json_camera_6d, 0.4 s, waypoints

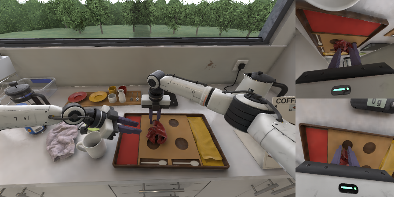R 36 124 631, 0 78 63, 100 2 -2, 24. L -51 133 526, 72 33 61, -35 -59 73, 32. Base. Head -3 39. Camera 532, 0 -78 -63
{"right": {"position": [0.036, 0.124, 0.631], "rotation": [0.023, -0.629, 0.777, 1.000, 0.016, -0.016], "gripper": 0.024}, "left": {"position": [-0.051, 0.133, 0.526], "rotation": [-0.607, 0.733, 0.309, -0.347, -0.594, 0.726], "gripper": 0.032}, "base": [0.000, 0.000, 0.000], "head": [-0.053, 0.680]}

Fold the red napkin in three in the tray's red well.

{"right": {"position": [0.036, 0.126, 0.632], "rotation": [0.023, -0.630, 0.776, 1.000, 0.016, -0.017], "gripper": 0.000}, "left": {"position": [-0.051, 0.133, 0.526], "rotation": [-0.607, 0.732, 0.309, -0.345, -0.593, 0.728], "gripper": 0.032}, "base": [0.000, 0.000, 0.000], "head": [-0.054, 0.680]}
